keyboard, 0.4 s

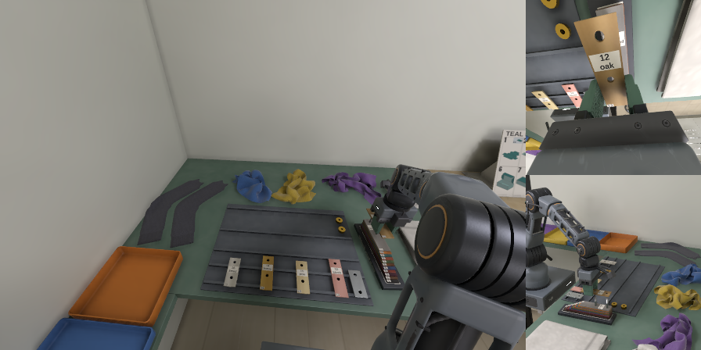R 381 503 404, 0 100 0, 100 0 -2, 35. Base. Camera 628, 0 60 80, 100 0 0

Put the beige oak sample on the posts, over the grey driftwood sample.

> d7 f7 w3 x7
